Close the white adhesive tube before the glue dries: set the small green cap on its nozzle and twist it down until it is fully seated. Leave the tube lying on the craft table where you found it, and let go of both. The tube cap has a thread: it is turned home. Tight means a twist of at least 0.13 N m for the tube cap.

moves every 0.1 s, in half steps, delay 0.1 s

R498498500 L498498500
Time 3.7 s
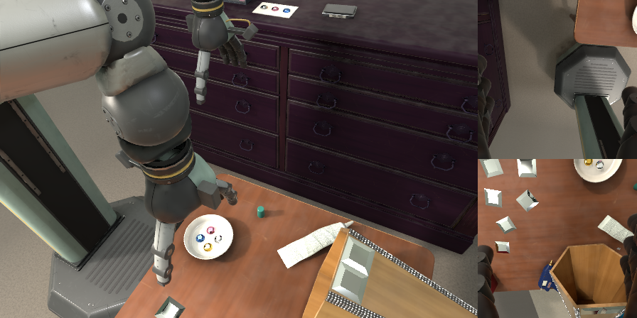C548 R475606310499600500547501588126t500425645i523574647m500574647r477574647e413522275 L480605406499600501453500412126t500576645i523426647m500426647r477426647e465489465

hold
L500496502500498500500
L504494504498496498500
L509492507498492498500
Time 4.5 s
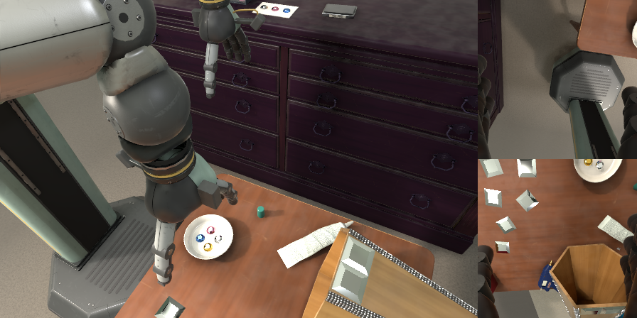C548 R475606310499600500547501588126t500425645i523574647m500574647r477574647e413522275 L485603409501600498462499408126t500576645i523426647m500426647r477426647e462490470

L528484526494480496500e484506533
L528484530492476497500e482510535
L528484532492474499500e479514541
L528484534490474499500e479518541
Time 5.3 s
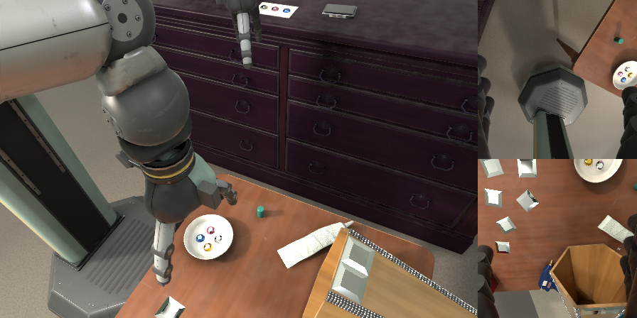C548 R475606310499600500547501588126t500425645i523574647m500574647r477574647e413522275 L498598423506598484500483401126t500576645i523426647m500426647r477426647e452497489

L518502531484470505500
L516508529482470505500
L513512521480472507500
L511516513479474509500e490560535
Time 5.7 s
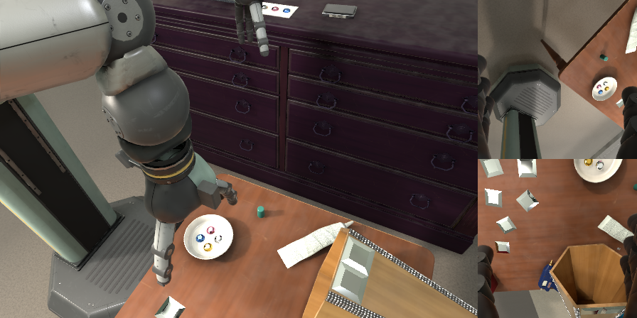C548 R475606310499600500547501588126t500425645i523574647m500574647r477574647e413522275 L503599429507596472523471407126t500576645i523426647m500426647r477426647e447507500

L508522505479476511500e496568530
L506528496479478513500e502578526
L503530484479480515500e507576518
L502530472479484515500e515578509
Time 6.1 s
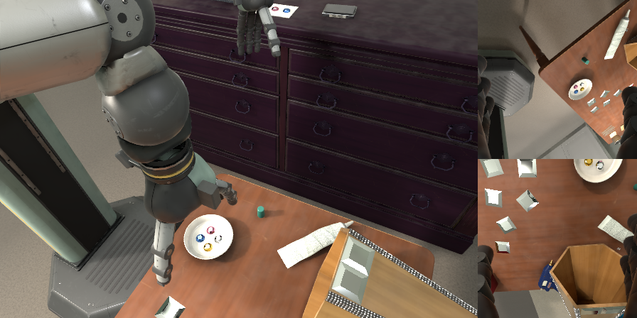C548 R475606310499600500547501588126t500425645i523574647m500574647r477574647e413522275 L505605429504590457542459419126t500576645i523426647m500426647r477426647e445522507

L499532462479488515500e520582501
L499532450479490517500e530584492
L498530438481494519500
L495526428485496517500
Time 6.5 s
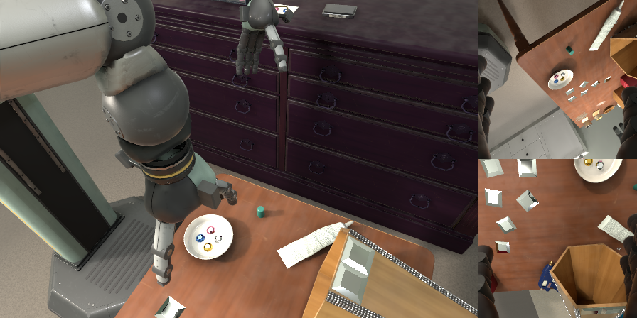C548 R475606310499600500547501588126t500425645i523574647m500574647r477574647e413522275 L506612420497582443555454430126t500576645i523426647m500426647r477426647e448538508

L493524422487500517500e548562465
L493518418489504517500e551550457
L492512414491506515500e555538450
L488508413495508514500e552534444
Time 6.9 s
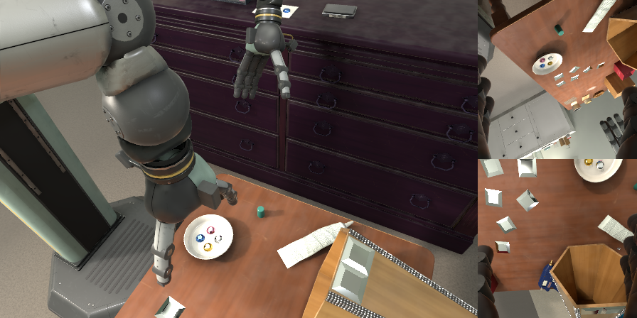C548 R475606310499600500547501588126t500425645i523574647m500574647r477574647e413522275 L504617402486575436560456434126t500576645i523426647m500426647r477426647e458551501

L486504415499510512500e556522438
L488500417501510508500e556510436
L489496423504510506500e556500432
L489494427508512505500e553490426
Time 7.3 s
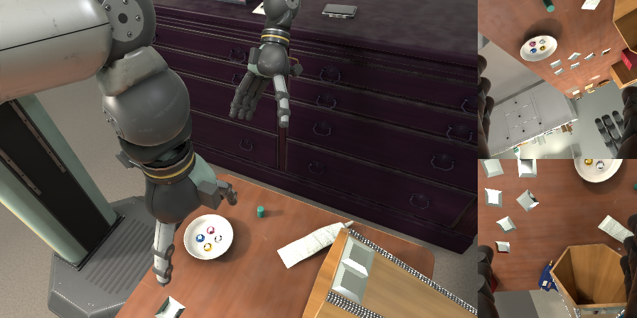C548 R475606310499600500547501588126t500425645i523574647m500574647r477574647e413522275 L502618384474573437559460430126t500576645i523426647m500426647r477426647e470556488

L492492432510512501500e551476426
L494492442512512499500e543468429
L497490450516510497500e539464427
L503488458518508493500e533456430
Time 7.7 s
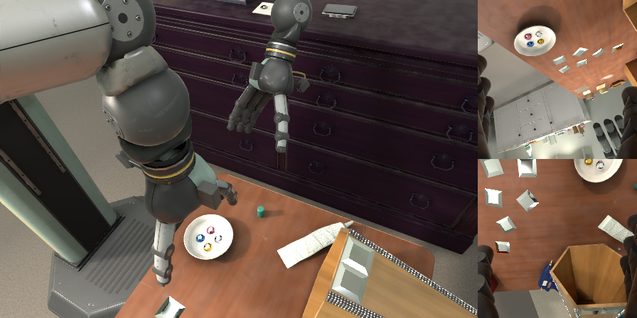C548 R475606310499600500547501588126t500425645i523574647m500574647r477574647e413522275 L501617370468578446553467422126t500576645i523426647m500426647r477426647e481551473

L508488465517508491500e528448432
L512486475519508489500e522446432
L519484483521506487500e518442437
L523480488521502487500e512446441
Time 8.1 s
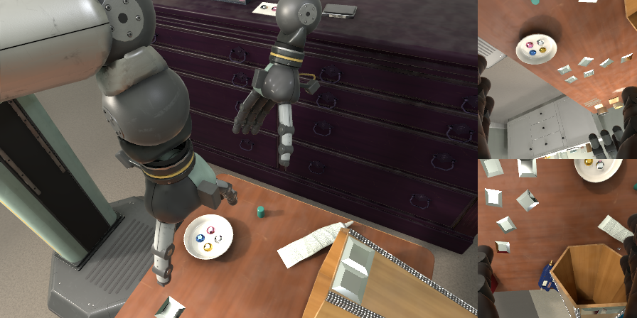C548 R475606310499600500547501588126t500425645i523574647m500574647r477574647e413522275 L504615363471587460546476414126t500576645i523426647m500426647r477426647e487540459

L526476492519500485500e506446443
L528474496519500483500e502444446
L530472502517500483500e497442454
L532470506517498485500e495448454
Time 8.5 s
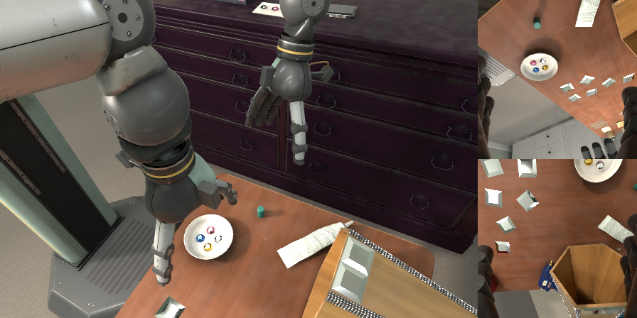C548 R475606310499600500547501588126t500425645i523574647m500574647r477574647e413522275 L510610363481594473543483411126t500576645i523426647m500426647r477426647e488528447

L533468508515498485500e493454458
L531468508515498485500e492458462
L529468508513496485500e490458467
L527470508511496485500e488462471
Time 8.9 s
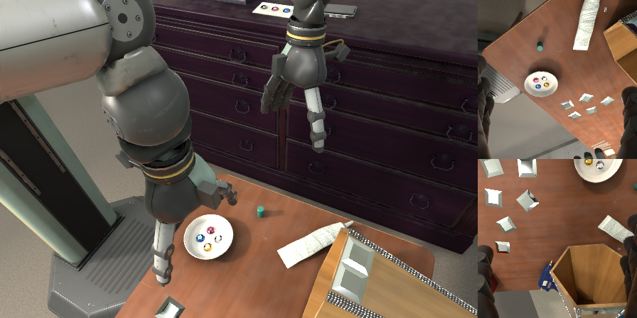C548 R475606310499600500547501588126t500425645i523574647m500574647r477574647e413522275 L518604365492598484543489410126t500576645i523426647m500426647r477426647e487517440

L523472509509496487500e490470475
L519474509507496489500e491474479
L514476507505498492500
L510482505506498494500
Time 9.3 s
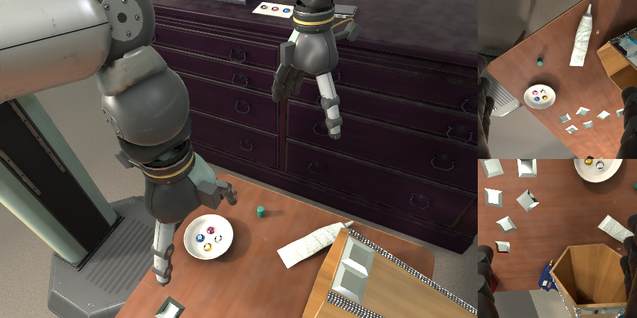C548 R475606310499600500547501588126t500425645i523574647m500574647r477574647e413522275 L524598367501599490544490411126t500576645i523426647m500426647r477426647e484509436

L506488504
L502492502502500498500
L500496502
hold
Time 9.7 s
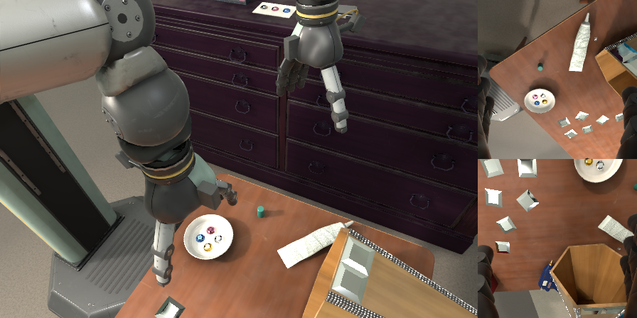C548 R475606310499600500547501588126t500425645i523574647m500574647r477574647e413522275 L526596367504600492545491411126t500576645i523426647m500426647r477426647e483507435

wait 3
L496498500
L494498500
L494496500
hold
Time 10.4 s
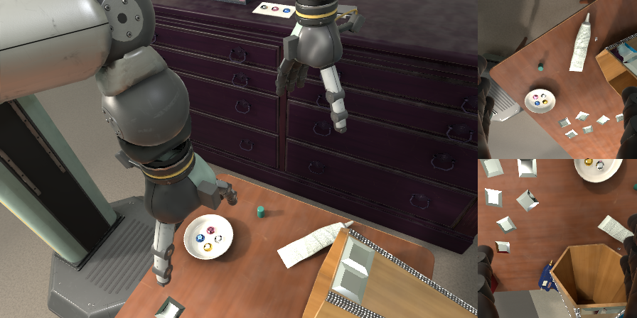C548 R475606310499600500547501588126t500425645i523574647m500574647r477574647e413522275 L526596367504600492545491411126t500576645i523426647m500426647r477426647e483507435

hold
hold
R498504500 L498504500
R498514500e502516502 L498512500e499514492
R498526500e502530502 L498524500e499526492
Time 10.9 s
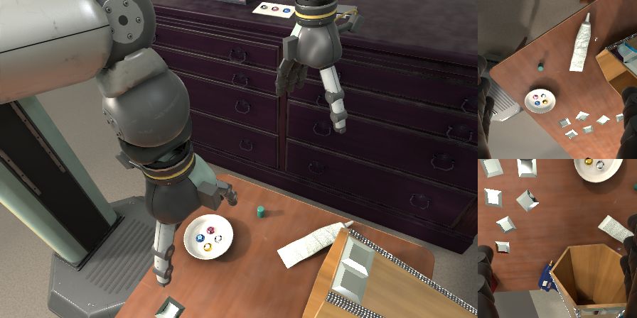C548 R475607310499600500547501588126t500425645i523574647m500574647r477574647e413522275 L526597367504600492545491411126t500576645i523426647m500426647r477426647e483507435

R496536500e502540502 L498536498e501538492
R498544500e504544502 L498546498e504544494
R498544500e504544502 L496544500e504544494
R498538500e502540502 L496536500e502540496
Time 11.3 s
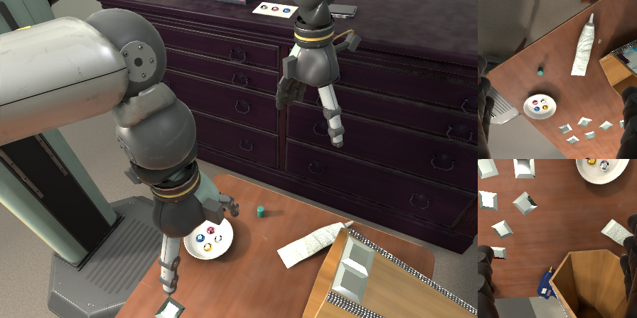C548 R475616310499600500547501588126t500425645i523574647m500574647r477574647e413530275 L526606367503600492545492411126t500576645i523426647m500426647r477426647e483514434

R496532500e502536502 L496532500e500538494
R496534500e502538502 L498534500e500540494
R498538500e502542502 L498536500e502544494
R498540500e502542502 L498538500e502544494
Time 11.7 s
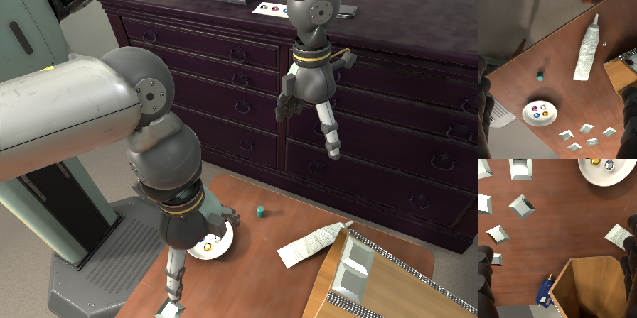C548 R475624310499600500547501588126t500425645i523574647m500574647r477574647e413538275 L525614367504600492545491411126t500576645i523426647m500426647r477426647e483523435

R498538500e502542502 L498538500e502542494
R498536500e502540502 L498536500e500540494
R498534500e502540502 L498534500e500540494
R498536500e502542502 L496536500e502542494
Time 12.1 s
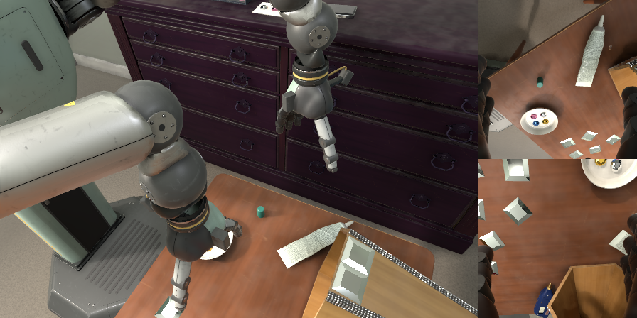C548 R475633310499600500547501588126t500425645i523574647m500574647r477574647e413547275 L526623367504600492545491411126t500576645i523426647m500426647r477426647e483531434

R498538500e502542502 L496538500e502542494
R498538500e502540502 L498538500e502542494
R496536500e502540502 L498536500e502542494
R498532500e502536502 L498530500e500538494
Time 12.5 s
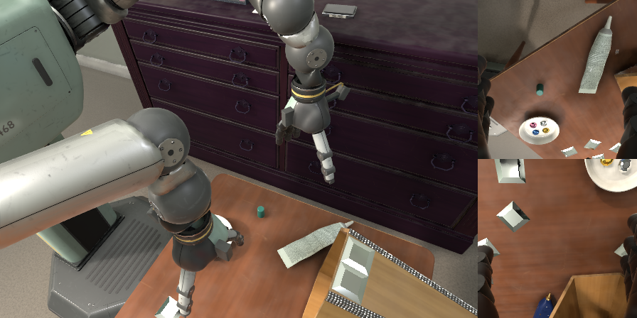C548 R475642310499600500547501588126t500425645i523574647m500574647r477574647e413556275 L525632367504600492545491411126t500576645i523426647m500426647r477426647e483540435

R498524500e500532504 L498522500e498534494
R498510500e500520502 L498510500
hold
hold
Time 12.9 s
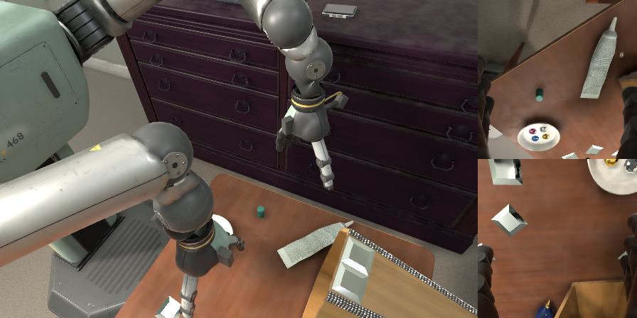C548 R475646310499600500547501588126t500425645i523574647m500574647r477574647e413562275 L526636367504600492545491411126t500576645i523426647m500426647r477426647e483547435

hold
L498500500
Lt500499500i500501500m500501500r500501500
L500500496t500496500i500504500m500504500r500504500
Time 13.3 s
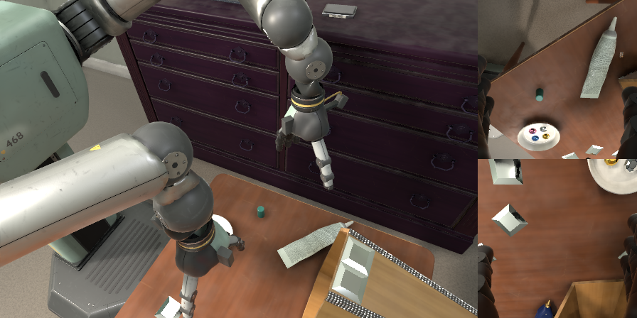C548 R475646310499600500547501588126t500425645i523574647m500574647r477574647e413562275 L526636367504600492545491411126t500576645i523426647m500426647r477426647e483547434

L503504492t500492500i500508500m500508500r500508500
L505506490t500490500i500510500m500510500r500510500
L507506487t500489500i500510500m500510500r500510500
L509508485t500491500i500510500m500510500r500510500
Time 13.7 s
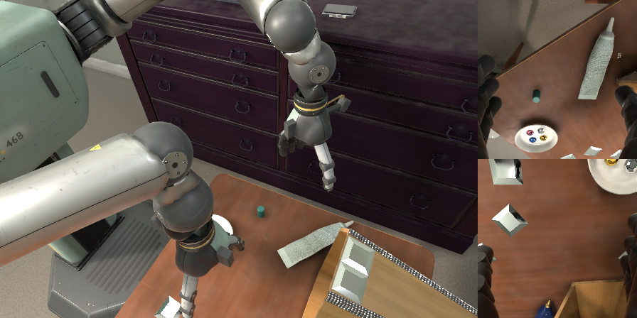C548 R475646310499600500547501588126t500425645i523574647m500574647r477574647e413562275 L527637366503600492545491411113t500567645i523436647m500436647r477436647e483547432

L511510483t500493500i500511500m500511500r500511500
L515512481t500494500i500511500m500511500r500511500
L517514477t500494500i500511500m500511500r500511500
L517514479t500493500i500511500m500511500r500511500
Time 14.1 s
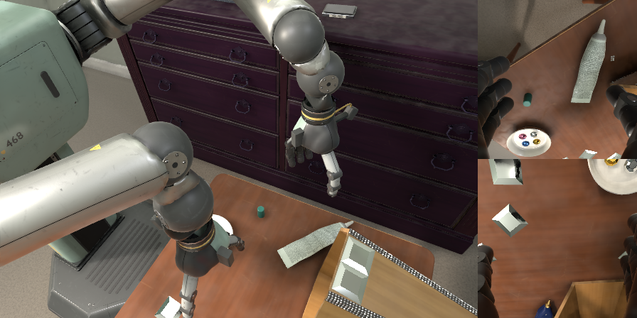C548 R475646310499600500547501588126t500425645i523574647m500574647r477574647e413562275 L530640361503600492545491411092t500558646i523448647m500448647r477448647e484549427

L515512479t500492499i500511500m500511500r500511500
L513512481t500491499i500512500m500512500r500512500
L513512481500500498500t500491500i500505500m500505500r500505500
L513510481t500490500i500505500m500505500r500505500
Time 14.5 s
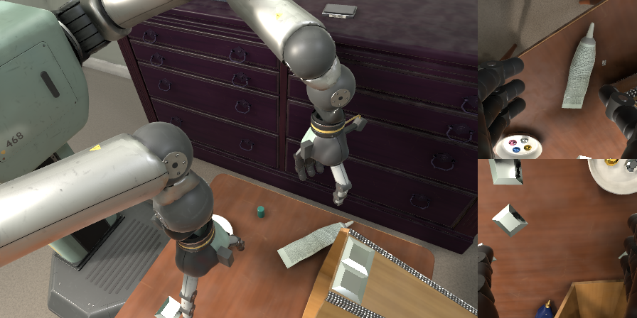C548 R475646310499600500547501588126t500425645i523574647m500574647r477574647e413562275 L534643357503600492545492411071t500550645i523461647m500461647r477461647e484552420

L511508483t500490500i500503500m500503500r500503500
L507506487t500490500
L505504492t500498499i500504499m500504499r500504499
L504504494t500500499i500501500m500501500r500501500
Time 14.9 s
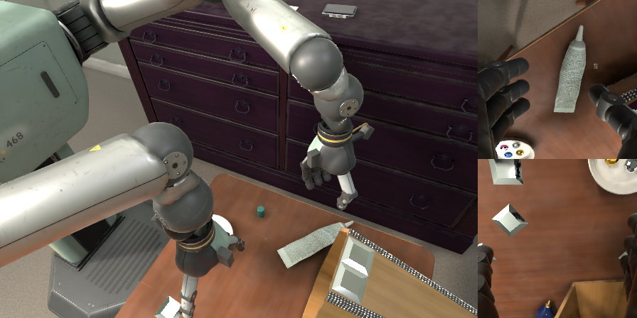C548 R475646310499600500547501588126t500425645i523574647m500574647r477574647e413562275 L537645353504600492545491411057t500540645i523465647m500465647r477465647e484555414

L504504496t500498500
L502502498t500494500i500502500m500502500r500502500
Lt500499500i500499500m500499500r500499500
Lt500498500i500499500m500499500r500499500
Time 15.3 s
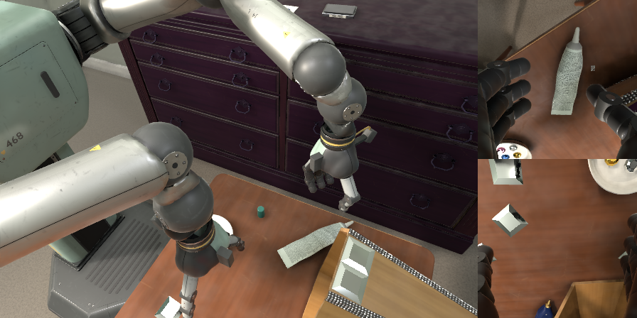C548 R475646310499600500547501588126t500425645i523574647m500574647r477574647e413562275 L538646352504600492545491411053t500537645i523466647m500466647r477466647e484556412

Li500499500m500499500r500499500
L498498500i500501500m500501500r500501500
Rt500504500i500496500m500496500r500496500 L500508496t500499500i500501500m500501500r500501500
Rt500507500i500493500m500493500r500493500 L502524494t500495500i500503500m500503500r500503500
Rt500510500i500490500m500490500r500490500 L507544489t500498500i500501500m500501500r500501500e504542474
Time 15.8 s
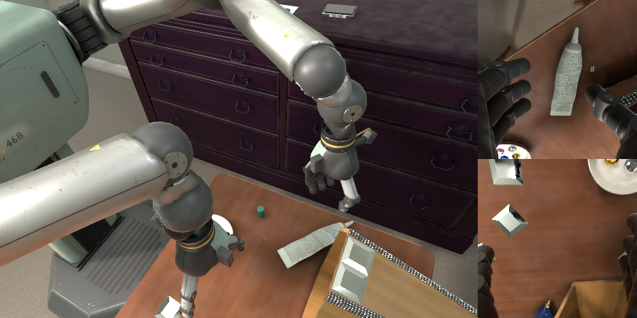C548 R475646310499600500547501588126t500427645i523571647m500571647r477571647e413562275 L538648352504600492545491411053t500537645i523466647m500466647r477466647e484557412

Rt500510500i500490500m500490500r500490500 L511560485t500499500e506562464
Rt500508500i500498500m500498500r500498500 L511564483e501560462
Rt500501501i500500501m500500501r500500501 L507564482e495552458
Rt500496499i500499499m500499499r500499499 L503554484
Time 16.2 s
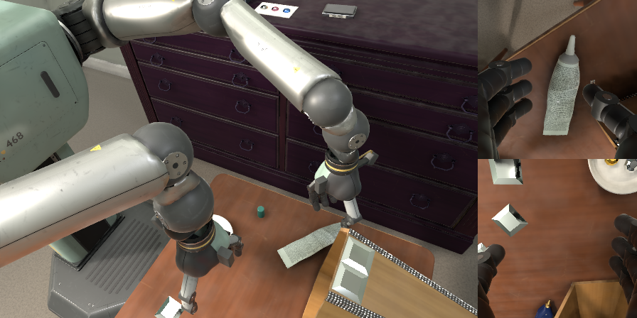C548 R475646310499600500547501588107t500437646i523563647m500563647r477563647e413562275 L541661348504600492545492411050t500535645i523467647m500467647r477467647e485567406

Rt500499499i500497499m500497499r500497499 L497540488
Rt500503499 L497530492e495536478
Rt500505500i500497500m500497500r500497500 L498524494e495538480
Rt500502500i500498500m500498500r500498500 L496514496
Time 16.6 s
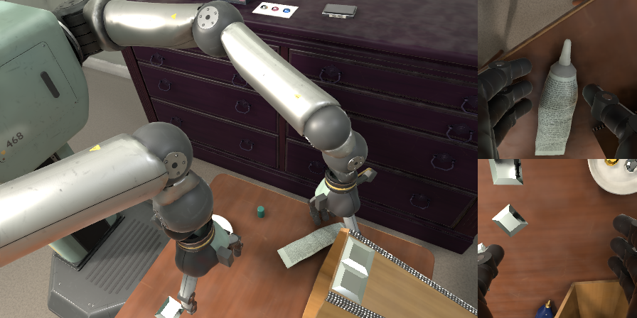C548 R475646310499600500547501588106t500437645i523560646m500560646r477560646e413562275 L541670346504600492545491411050t500535645i523467647m500467647r477467647e484575401

Rt500507501i500495501m500495501r500495501
Rt500500499i500499500m500499500r500499500
Rt500501500i500499500m500499500r500499500 L498498502
Ri500502500m500502500r500502500
Ri500501500m500501500r500501500
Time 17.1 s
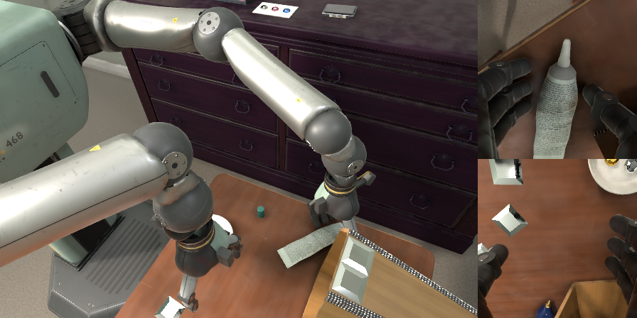C548 R475646310499600500547501588100t500440645i523557647m500557647r477557647e413562275 L541671345504600492545491411050t500535645i523467647m500467647r477467647e484577400

Rt500501500
hold
R496496502
hold
hold
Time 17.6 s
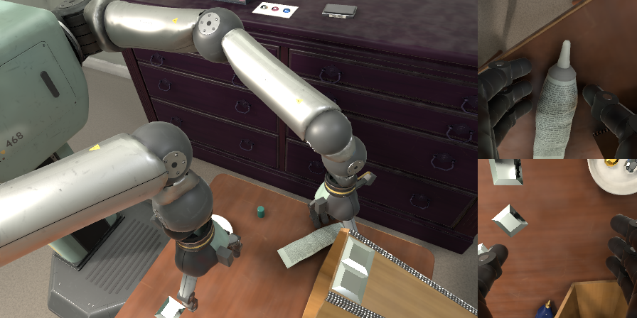C548 R475646310499600500547501588100t500440645i523558647m500558647r477558647e413562275 L541671345504600492545491411050t500535645i523467647m500467647r477467647e484577400

L494502506504500502500t500499500i500501500m500501500r500501500
Rt500504500i500496500m500496500r500496500 L495504510508500505500t500496500i500504500m500504500r500504500
Rt500508500i500493500m500493500r500493500 L493506511510500505500t500495500i500505500m500505500r500504500
Rt500510500i500490500m500490500r500490500 L492506507510500503500t500499500i500501500m500501500r500501500
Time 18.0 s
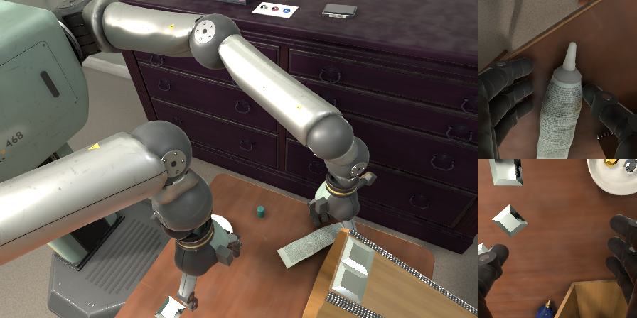C548 R475646310499600500547501588097t500442645i523556647m500556647r477556647e413562275 L541672346502600496545496411046t500534645i523469647m500469647r477469647e482578396

Rt500501500i500501500m500501500r500501500 L494504504506500504500t500495499i500502500m500502500r500502500
Rt500505500i500499500m500499500r500499500 Lt500490498i500505499m500504499r500505499
Rt500497500i500498500m500498500r500498500 Lt500487497i500507499m500506499r500507499
Rt500501500 Lt500491498i500505499r500505499
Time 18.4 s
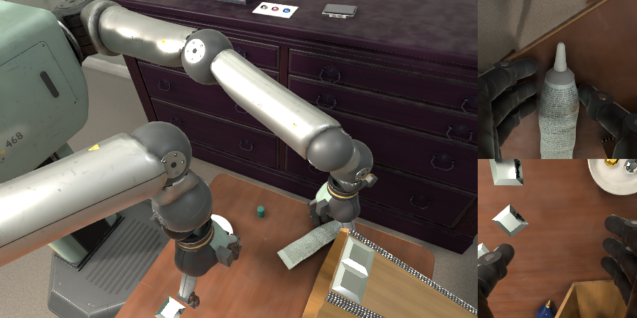C548 R475646310499600500547501588087t500447645i523552647m500552647r477552647e413562275 L540672347500600500545500411036t500527644i523473646m500473646r477473646e479582389

Rt500503500i500496500m500496500r500496500 Lt500491498i500506499m500506499r500506499
Rt500502500i500499500m500499500r500499500 Lt500492498r500507499
Rt500508500i500497500m500497500r500497500 Lt500490498i500505499m500507499r500509499
Rt500501500i500498500m500498500r500498500 Lm500508499r500510499
Ri500499500m500499500r500499500 L496502502i500504500
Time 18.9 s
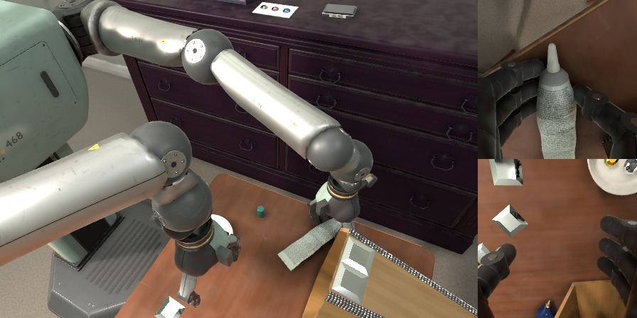C548 R475646310499600500547501588081t500449645i523548647m500548647r477548647e413562275 L540672347499600500545500411030t500523643i523479645m500475646r477475646e479582389

Rt500506500i500496500m500496500r500496500 L496502502t500489497r500510498
Rt500499500i500500499m500500499r500500499 Lr500510498
Rt500504500i500497500m500497500r500497500 Li500504499m500508498r500510498
R496498500t500499499 L496500502
R492496501506502494500t500503499i500495500m500495500r500495500e483492483 L496486506
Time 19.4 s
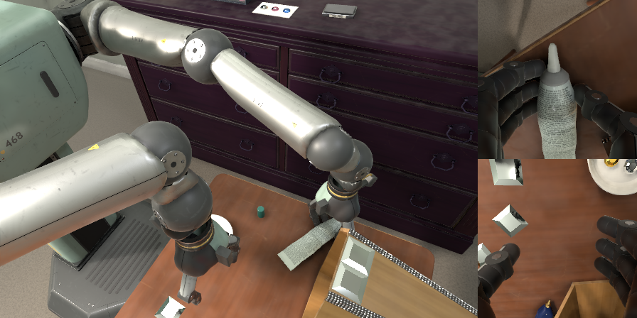C548 R475646310499600500547501588076t500453645i523546646m500546646r477546646e413562275 L540672347499600500545501411029t500523644i523480646m500476646r477475646e479582389

R484492501513502487500t500506500i500492500m500492500r500492500e461492460 L497470510
R474488500521504483500t500509500i500490500m500490500r500490500e440514436 L495444516t500492498i500501500m500505499r500508498
R468486500527506478500t500511500i500489500m500489500r500489500 L491426523
R462484501532506474500t500512500i500495500m500495500r500495500 L488414525500502500500t500491498m500506499
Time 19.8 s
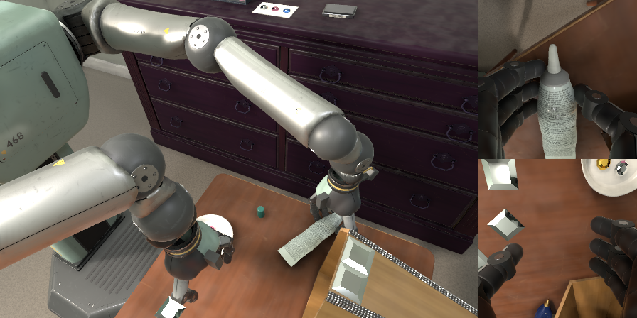C548 R472645310508599509548489587063t500457645i523538647m500538647r477538647e405562267 L540666349500600500545500411029t500524644i523480646m500477646r477476647e481576394

R460482501536506470500t500505500i500495500m500495500r500495500 L477412520500506500500t500489497i500502500m500507499r500509498
R458484501540506469500t500505500i500496500m500496500r500496500 L452426501500520500500t500488496i500503499m500508498r500510497
R456484501540506469500t500502500i500499500m500499500r500499500 L429444485502536502500
R458484501540506469500t500507498i500497499m500497499r500497499 L418464471502546504500t500487496i500504499r500511497
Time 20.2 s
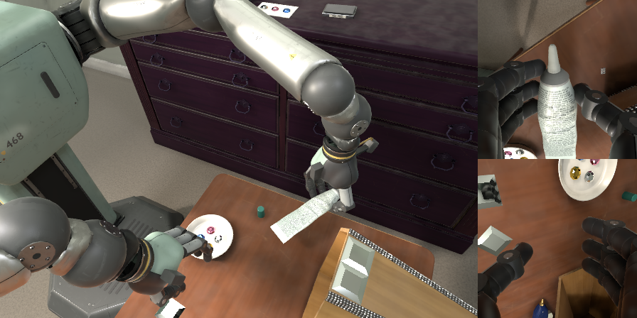C548 R464641311529590533547457577048t500466645i523531647m500531647r477531647e380573249 L535649352501600500538500408029t500524644i523480646m500477647r477476647e483561404

R458484501542506471500t500502500i500498500m500498500r500498500 L413476464502550504500m500508498
R458486503542504471500t500505499i500497500m500497500r500497500 L411484460502550504500
R458486503542504469500t500499501i500500501m500500501r500500501 L411484460500550504500
R460486503542504471500 L413484462500550504500
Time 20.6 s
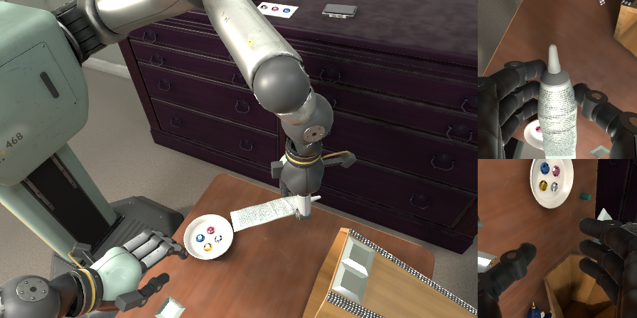C548 R455638312549568555537427557041t500470644i523529646m500529646r477529646e351584242 L516643344499600502502502400029t500524644i523481646m500477646r477476647e481553406

R460486505542504471500 L413482462500550504500
R460488509542502471500 L413482460500550504500
R465490510542502471500 L413484460500550504500
R475494518540500473500 L413486462500550504500
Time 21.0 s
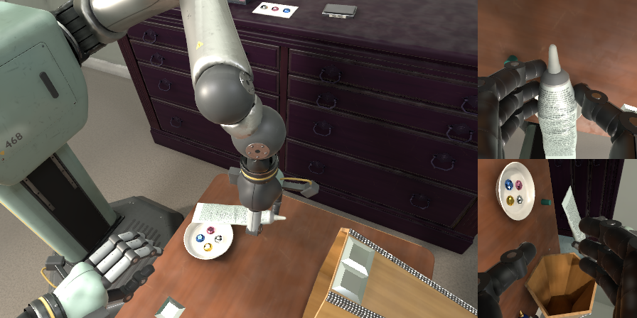C548 R447634313563536569520407530043t500469645i523529647m500529647r477529647e329590245 L497639335498600503465502406029t500524644i523481646m500477646r477476647e477548402

R488498527536500476500e508526501 L417484463500548504500
R507506540529500482500e538532496 L430486471500540504500
R521512547519500487500 L442488476500534504500
R523510541 L461492483500524504500
